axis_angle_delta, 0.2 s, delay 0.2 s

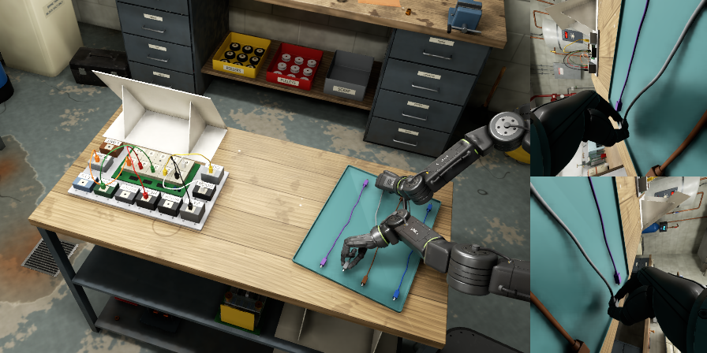R 633 -180 32, 1 -63 -78, 100 1 0, 2, tips 13 29 104, 13 49 105, 6 38 54, -8 35 49, -18 34 44. L 640 167 32, 3 63 -77, -100 4 0, 1, tips 12 -30 105, 14 -50 106, 6 -38 53, -8 -35 48, -18 -34 43. Base. Camera 565 953 1214, 28 -61 -74, -89 -46 5

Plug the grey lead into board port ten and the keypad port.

right position: -0.2 1.6 4.0; rotation: 1.00 0.03 0.03 19.0; gripper: 0.0; thumb: 0.1 1.0 -0.3; index: 0.1 -1.0 -0.3; middle: 0.0 0.0 0.0; ring: -0.1 0.1 -0.1; little: 0.0 0.0 -0.1
left position: -1.7 -0.6 3.8; rotation: -1.00 0.04 0.01 18.9; gripper: 0.0; thumb: 0.2 -1.0 -0.4; index: 0.1 1.1 -0.4; middle: 0.0 0.0 0.0; ring: -0.1 -0.1 -0.1; little: 0.0 0.0 0.0
base: 0.0 0.0 0.0
